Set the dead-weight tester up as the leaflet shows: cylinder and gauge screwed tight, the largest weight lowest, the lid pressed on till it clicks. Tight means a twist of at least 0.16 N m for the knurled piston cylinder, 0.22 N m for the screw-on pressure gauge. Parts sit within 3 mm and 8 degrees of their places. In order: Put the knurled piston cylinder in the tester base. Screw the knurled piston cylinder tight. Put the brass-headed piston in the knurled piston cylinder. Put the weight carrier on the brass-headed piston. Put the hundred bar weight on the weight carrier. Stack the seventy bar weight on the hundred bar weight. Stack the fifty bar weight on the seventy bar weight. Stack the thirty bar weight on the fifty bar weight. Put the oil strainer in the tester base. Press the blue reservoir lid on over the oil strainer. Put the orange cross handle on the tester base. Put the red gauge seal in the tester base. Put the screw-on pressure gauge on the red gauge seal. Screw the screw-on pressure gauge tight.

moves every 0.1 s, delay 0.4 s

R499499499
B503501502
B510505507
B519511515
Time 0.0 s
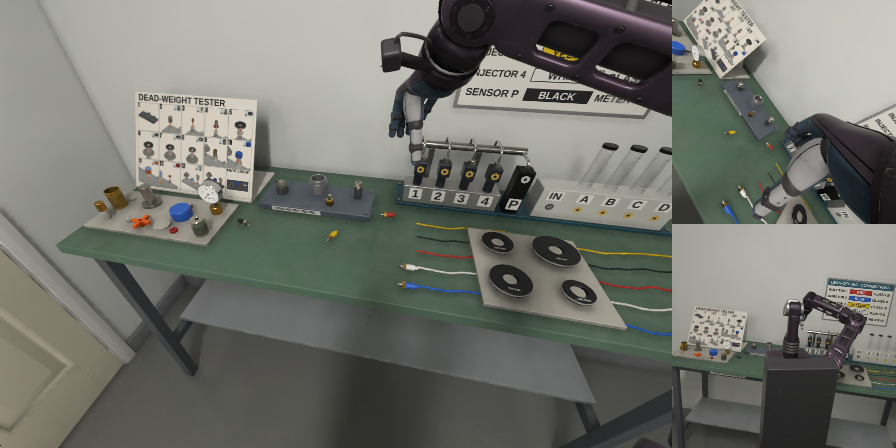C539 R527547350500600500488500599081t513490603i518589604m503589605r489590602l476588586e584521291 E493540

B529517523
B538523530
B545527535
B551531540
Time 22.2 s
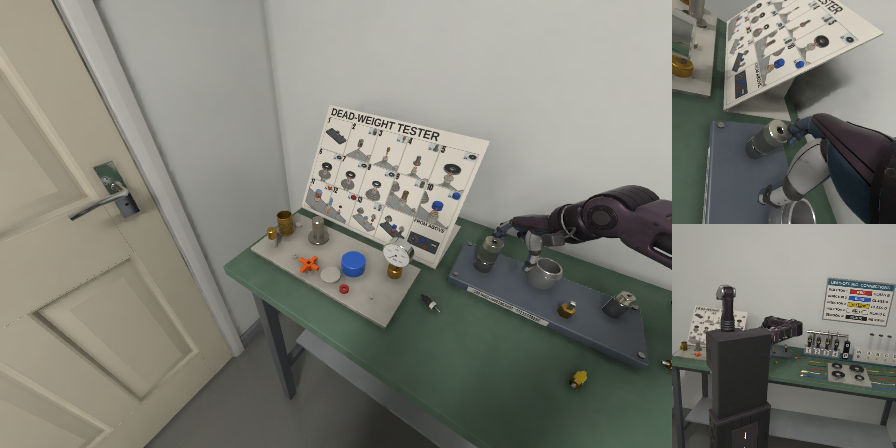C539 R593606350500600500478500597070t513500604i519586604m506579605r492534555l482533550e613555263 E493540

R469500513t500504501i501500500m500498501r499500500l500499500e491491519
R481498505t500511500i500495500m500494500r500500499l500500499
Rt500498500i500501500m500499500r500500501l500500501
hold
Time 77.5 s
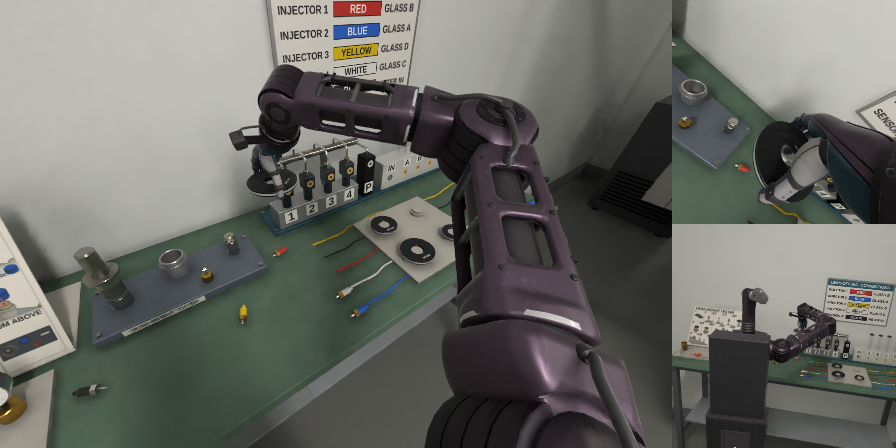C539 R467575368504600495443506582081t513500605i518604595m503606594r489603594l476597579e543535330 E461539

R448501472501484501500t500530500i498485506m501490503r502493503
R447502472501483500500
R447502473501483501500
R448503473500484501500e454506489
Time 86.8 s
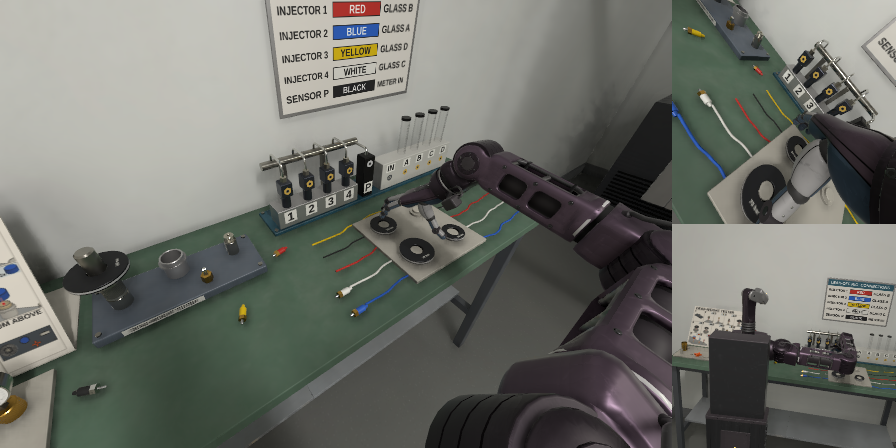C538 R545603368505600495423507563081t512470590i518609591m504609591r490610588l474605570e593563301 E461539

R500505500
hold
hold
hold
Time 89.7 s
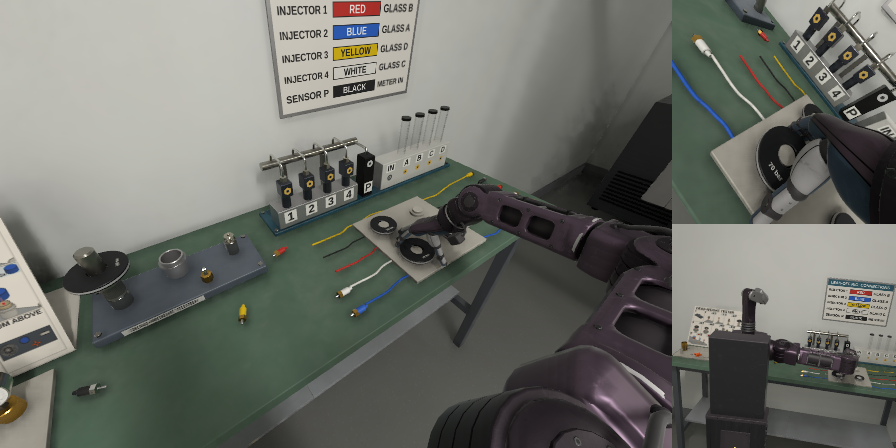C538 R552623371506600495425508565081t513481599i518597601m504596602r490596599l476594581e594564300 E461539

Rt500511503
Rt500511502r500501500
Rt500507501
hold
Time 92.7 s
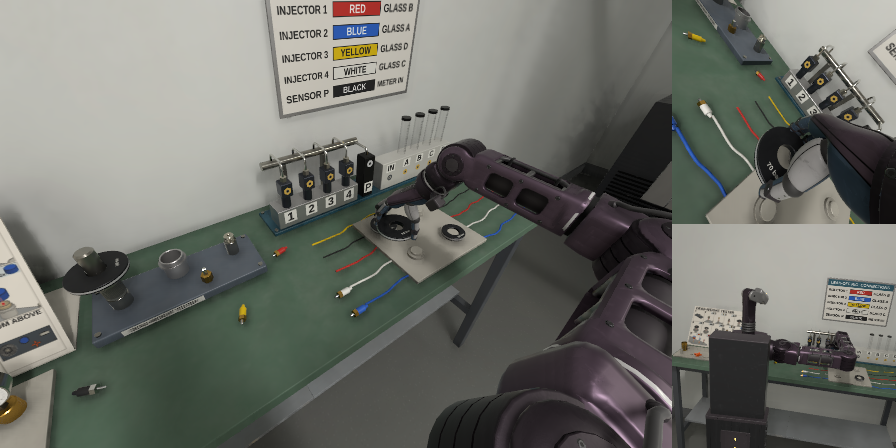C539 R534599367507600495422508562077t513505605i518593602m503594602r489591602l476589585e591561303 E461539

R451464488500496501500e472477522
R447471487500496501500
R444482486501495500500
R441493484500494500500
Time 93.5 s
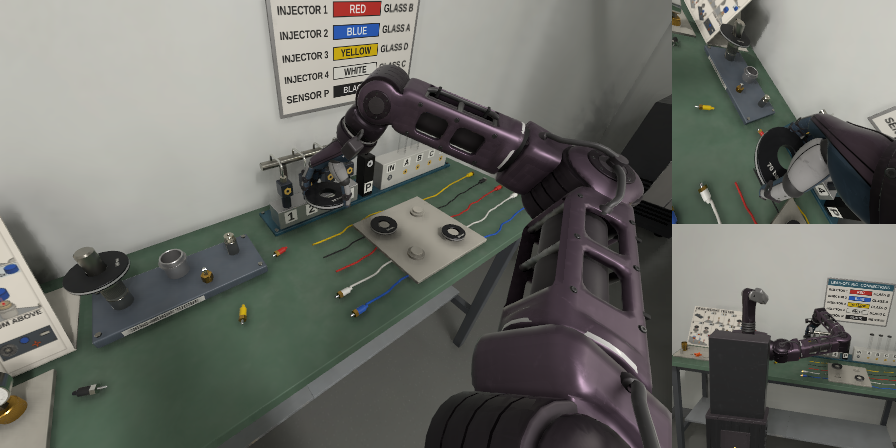C539 R496574358508600496415508553077t513504605i518593602m503594602r489591602l476589585e572547321 E461539

R440498486501494501500
R441498486501494501500
R441498486500494501500
R440499486500494501500
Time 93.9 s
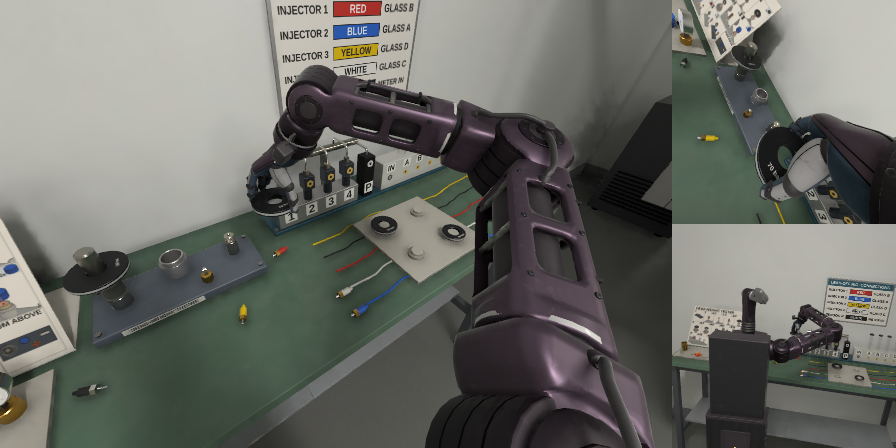C539 R473574352508600496411509546077t512505605i518593602m504595602r489591602l476589585e556541328 E461539

R440500485501494501500e445495498
R441502484501494500500e445496494
R442502484501494500500e444500491
R441502484501494501500e443505488
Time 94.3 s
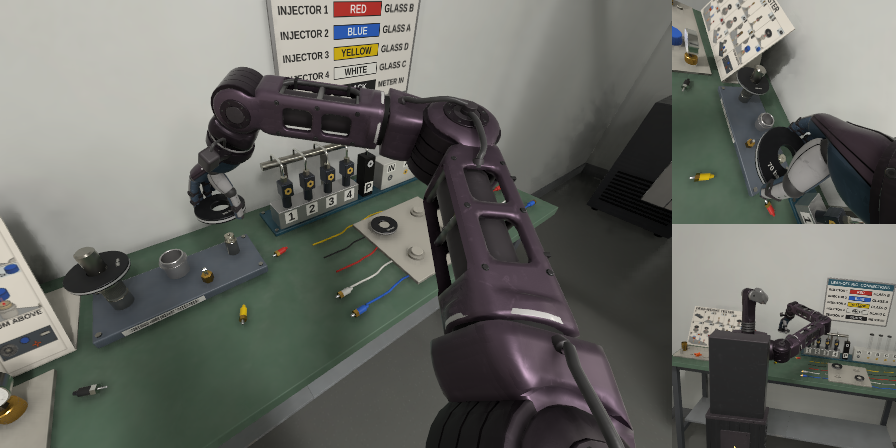C539 R450574348508600497408509538077t512505605i518593601m504595602r489591601l476589585e536537331 E461539

R440503485501493501500e442506482
R442504486501493501500e441508477
R445504487501494501500e442509472
R450506488501495501500
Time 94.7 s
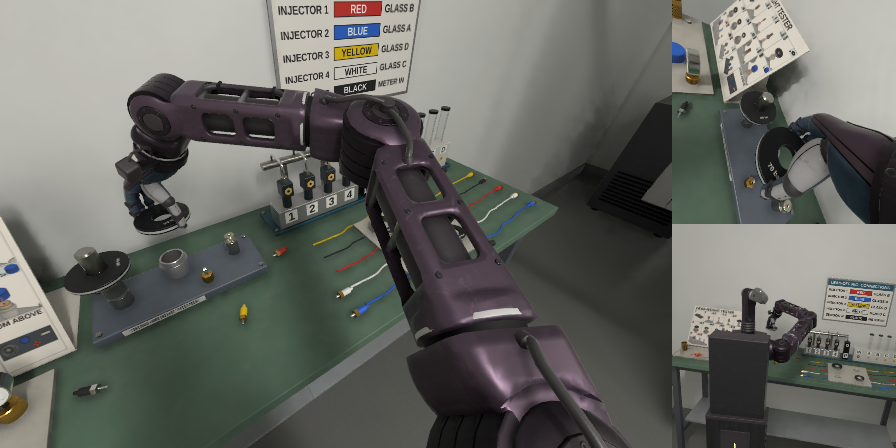C539 R427575342509600497405509531077t512505605i518593601m504595602r489591601l476589585e514536330 E461539

R462509490501496501500
R475513493t503536493m500490501
R488510497501499501500
R496505499
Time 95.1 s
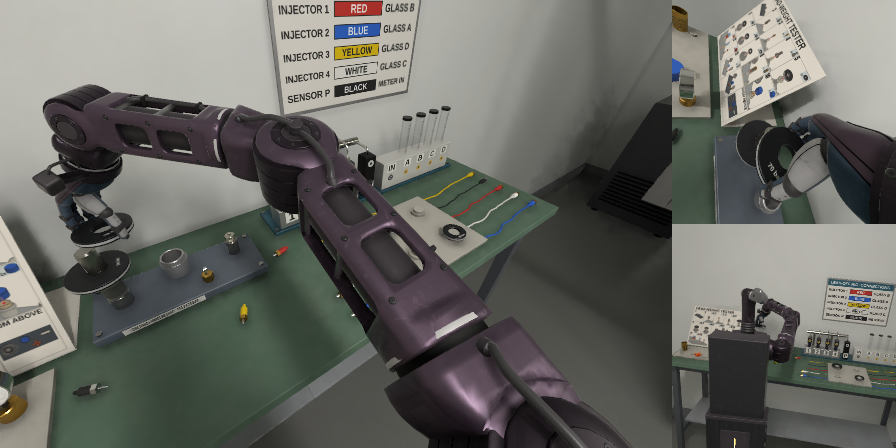C539 R405577337509600498403509522077t512505605i518593602m504595602r489591601l476589585e491539321 E461539

hold
R501499499
hold
hold
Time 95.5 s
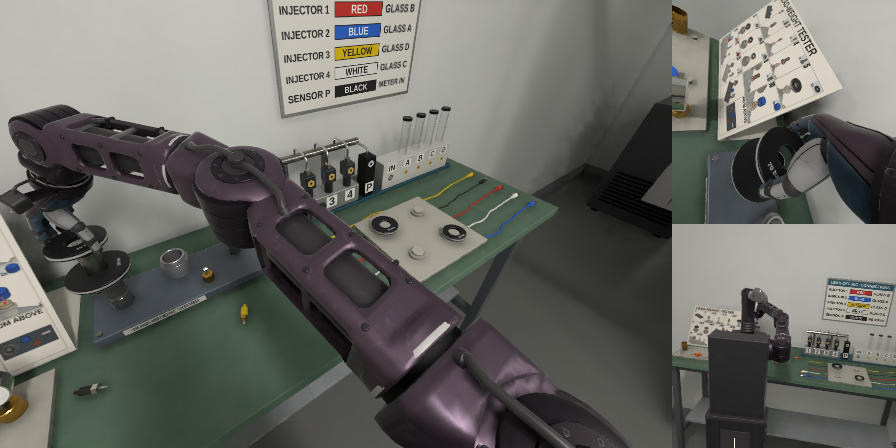C539 R396582335508600499402508519076t514505605i518593601m503595602r489591601l476589585e478544313 E461539

hold
R501498499t500536493i497482504r503493502
R502498498
R502498498
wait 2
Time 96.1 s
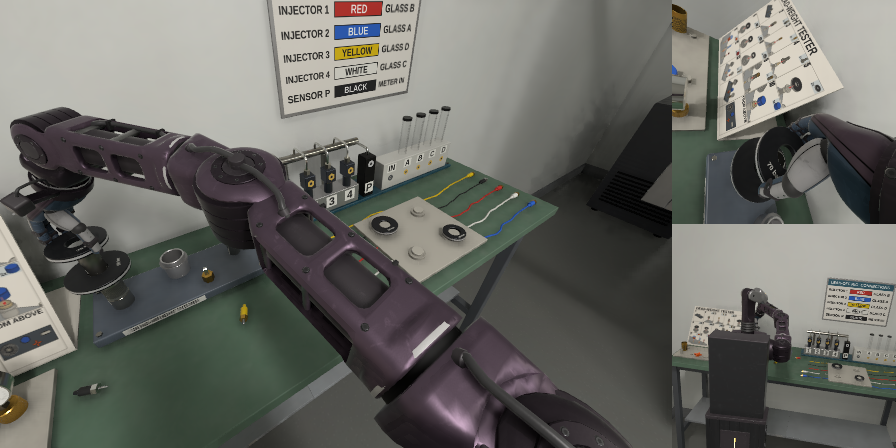C539 R396582335508600499402508519076t514505605i518593601m503595602r489591601l476589585e478544313 E461539

hold
R500501497502500500500
R500504496503500500500t499537493i498483504m501491501r503492502
R500507496
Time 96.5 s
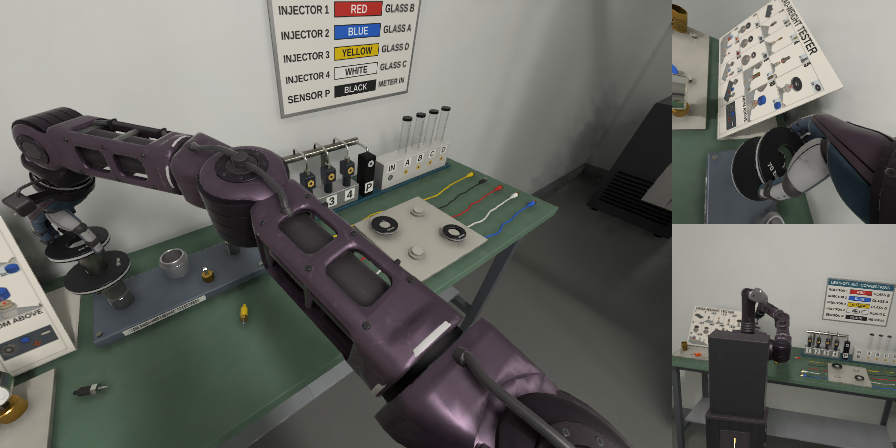C539 R396582335508600499402508519076t514505605i518593601m503594602r489591602l476589585e478544313 E461539

R501509498
R500511498
R500512499
R500513499
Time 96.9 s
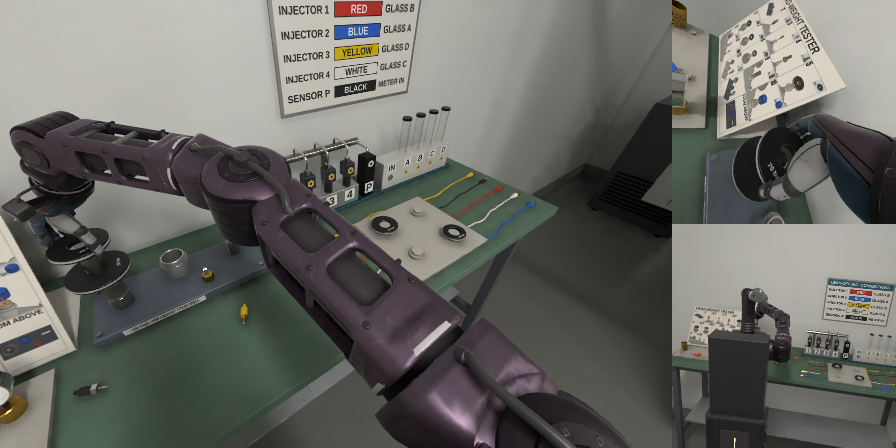C539 R396584335508600501402508519076t513505605i518593601m503595602r489591602l476589585e479544314 E461539

R500514499
R500514498
R501514498
R501511498
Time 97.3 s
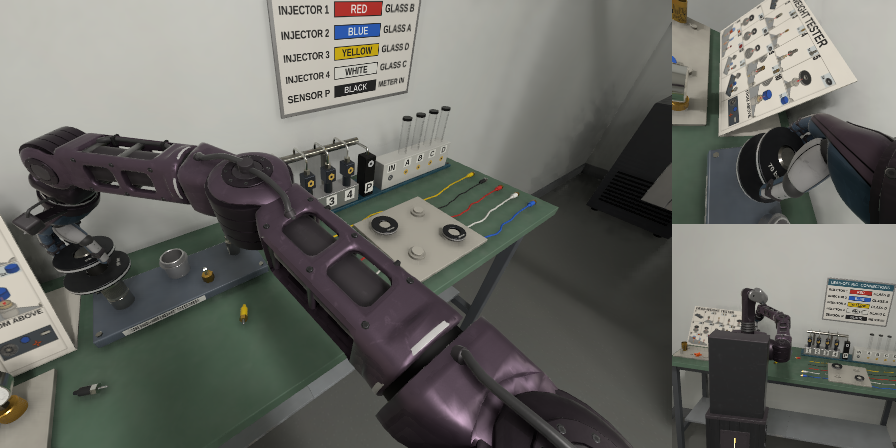C539 R396589335508600501402508519077t512505605i518593601m503595602r489591602l476589585e479546315 E461539

R501506499
hold
hold
Rt502536493m501490502
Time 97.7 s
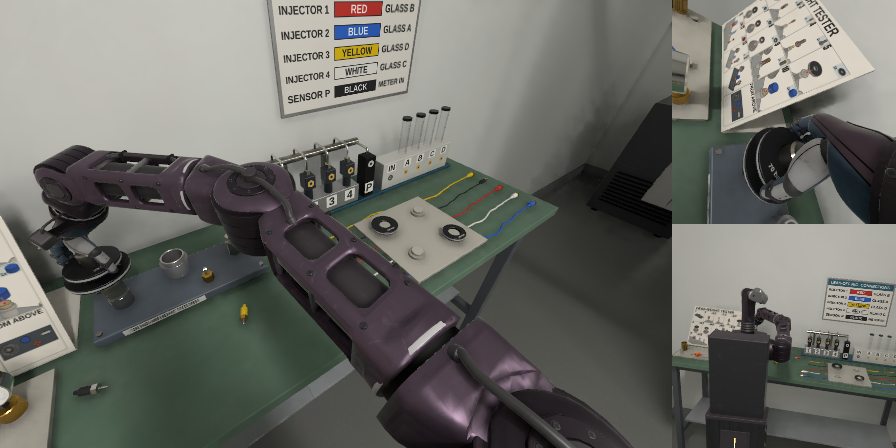C539 R396595335508600501402508519077t512505605i518593601m503595602r489591602l476589585e480550316 E461539

hold
hold
R500500498t500519499i499492503m500495501r501496501
Rt499500500i500499500m500499500r500499500
R500500498500500499500t499498500i500502499m500502499r500502499l500502498
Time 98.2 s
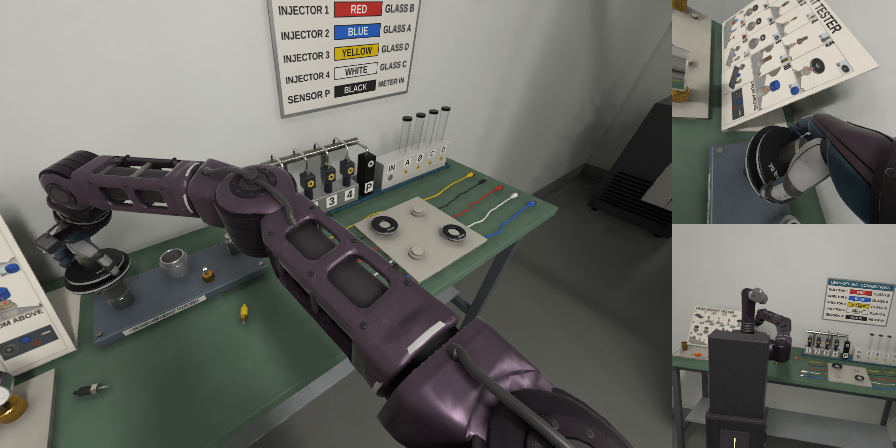C539 R396596335508600501402507519077t512505605i518593601m503595601r489591602l476589585e480551316 E461539

Rt499496500i500504497m500504497r500504498l500503497
Rt500489498i500511492m500511492r501507495l501506495
Rt500476491i500514490m500513491r501514489l499514488
R500499499t502474488m500511492r501511492l498512489
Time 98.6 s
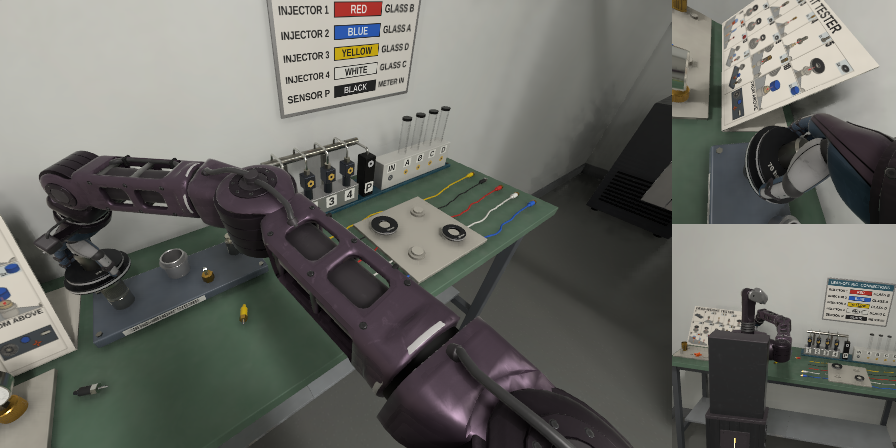C538 R396596335508600501402507519078t513504606i518594601m503595601r489592602l476589585e480551316 E461539

Rt503482490i500502499m500504498r500506496
Rt503492495i500497503m500497503
Rl500501500
Rt501499499
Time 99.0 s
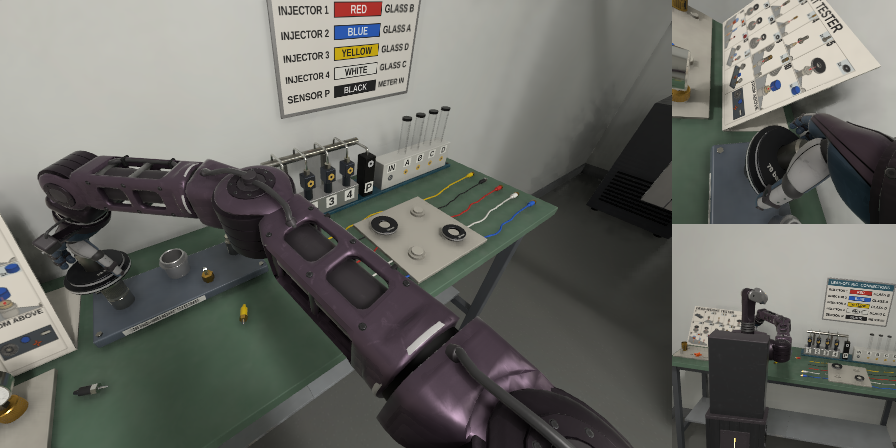C538 R396596335508600501402508519081t512491603i518605594m503605594r489600596l477594581e479551316 E461539

Rt497500499
Rt497500499
R501499499
R501497499
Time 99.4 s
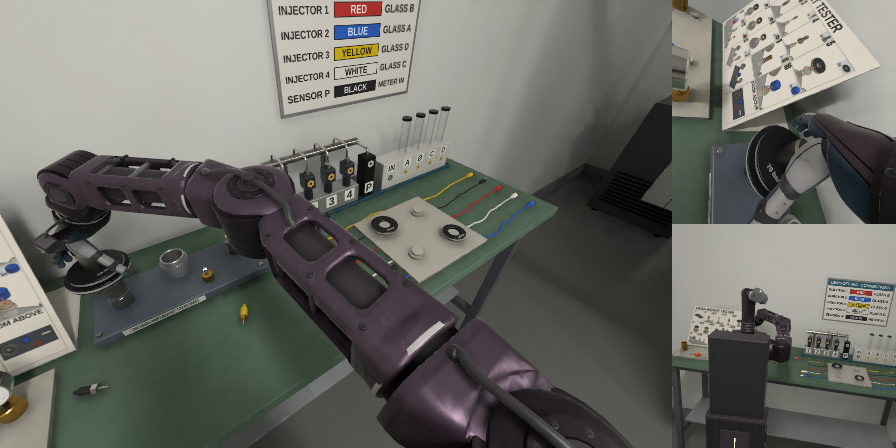C538 R396596335508600501402508519081t515473595i518606594m503607594r489606592l475602574e479551316 E461539

R501493499
R500488499
R500482499
R507476502500501500500t500507505i500486509m500488508r500488508l501490509e507483502
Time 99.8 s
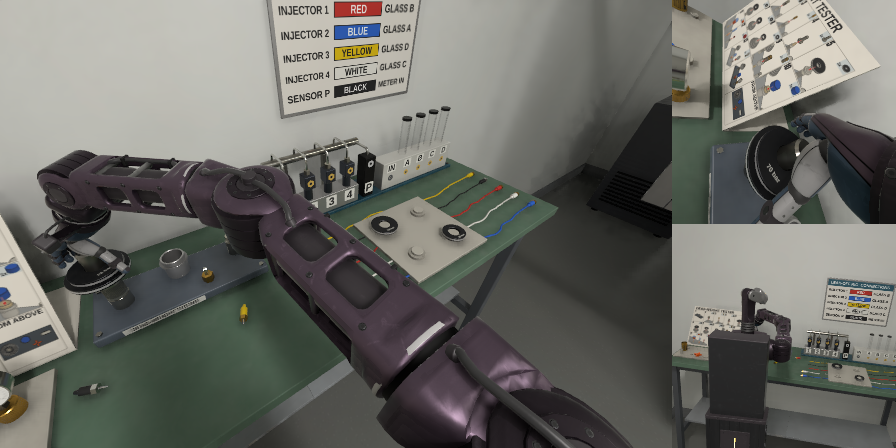C538 R396596335508600501402508519081t513473594i518605594m503606595r489606592l475602574e479551316 E461539

R520470507500502500500t500512507
R535471514500504501500t500511507i500491506m500488508r500489507l501490508
R547478519500506501500t500507504i500495502m500495503
R552488522500508501500m500497502
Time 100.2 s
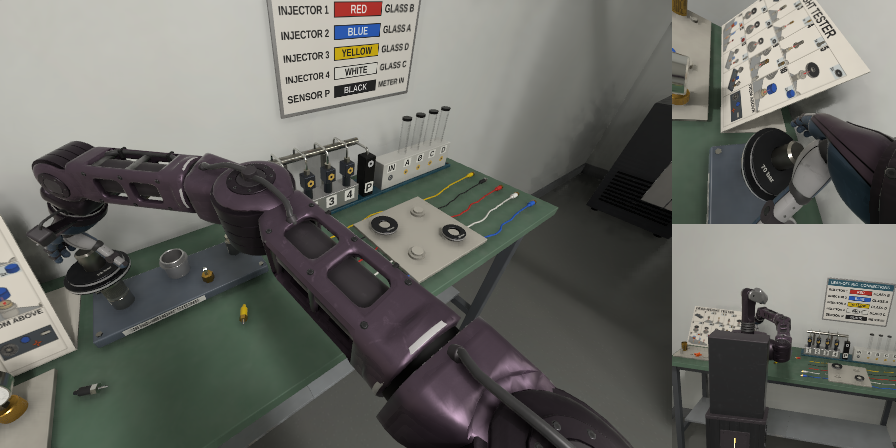C539 R396592335508600501402508519081t513473593i518605594m503606595r489606592l475602574e479549315 E461539

R554495524500509500500
R554498525500509500500t500502501m500499500r500499500e553494518
R554498524500508500500e552495514
R554497522500508500500e552496510
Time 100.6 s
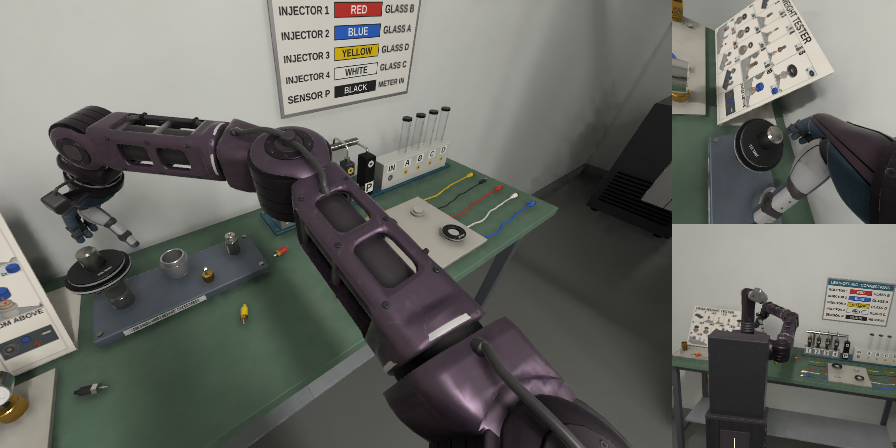C538 R407582340507600501403507524081t513485601i518593603m503593604r489593600l477590584e492541323 E461539

R554498522500508500500
R554499523500509500500
R554500524500509501500
R554500524500508501500
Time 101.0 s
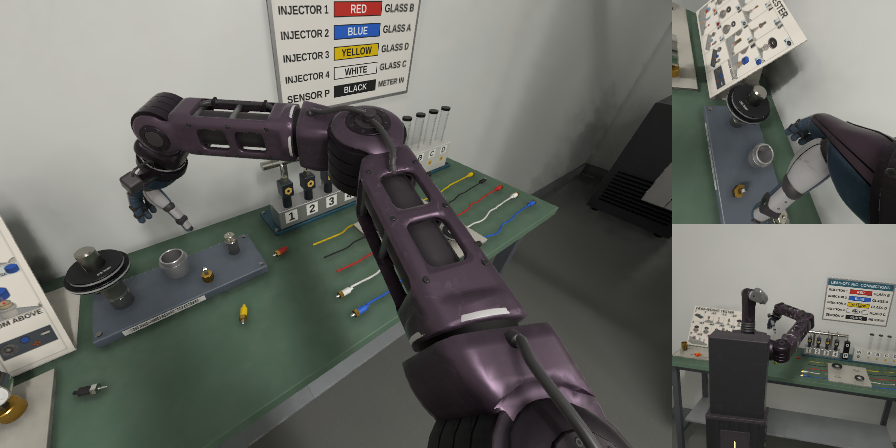C539 R428580349506600501407506535081t512487602i518591603m503591604r489592601l477590584e513538330 E461539

R555500523500508500500e546505496
R555499523500508500500e543505494
R556499523500509500500e542506492
R556499524500509500500e541509490
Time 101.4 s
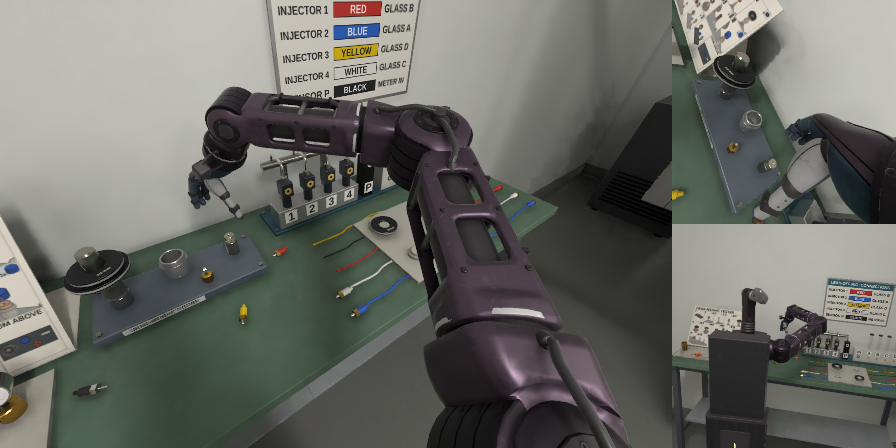C539 R449580359505600500411504546081t512488602i518591603m503591604r489592601l477590584e532540332 E461539

R555500524500509500500e537509489
R554503523500508501500
R554509523500509501500
R552516522500509500500
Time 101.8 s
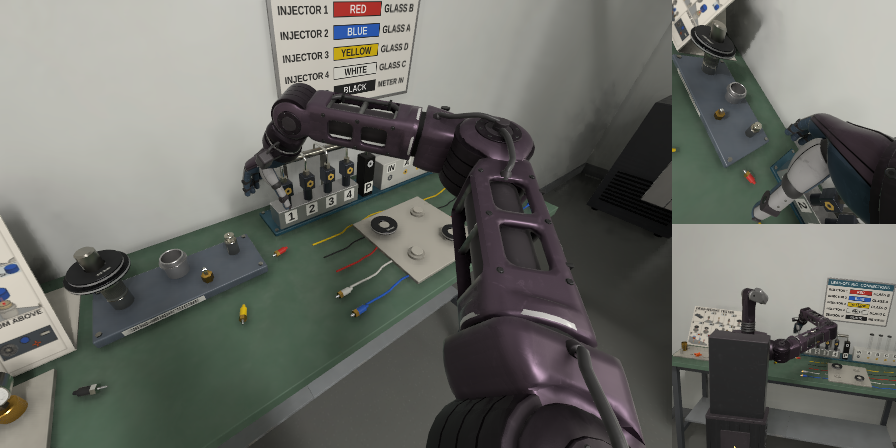C539 R470580368504600500417503556081t512488602i518591603m503591604r489592601l477590584e549542330 E461539

R551522521501509500500
R547527521501509500500
R544530521501509501500
R543531522500509500500
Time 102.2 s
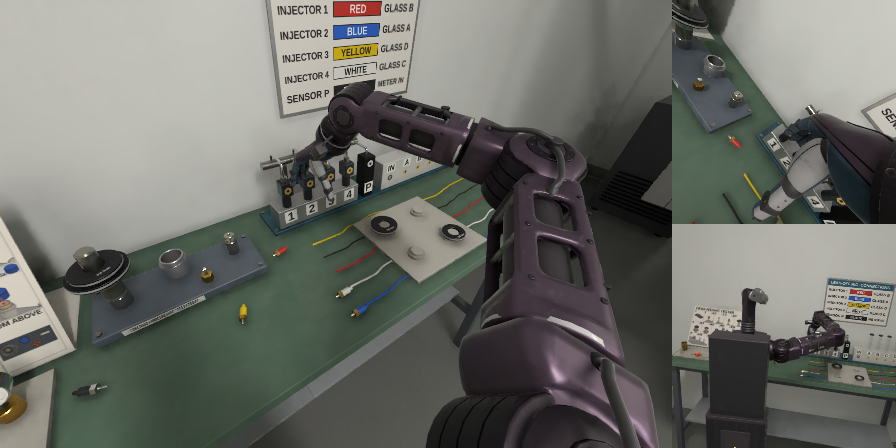C539 R492582378502600499424502565081t512488602i518591603m503591604r489592601l477590584e563546326 E461539

R544529522501508500500
R544528520501508500500
R541527517501508501500
R533526513501506501500
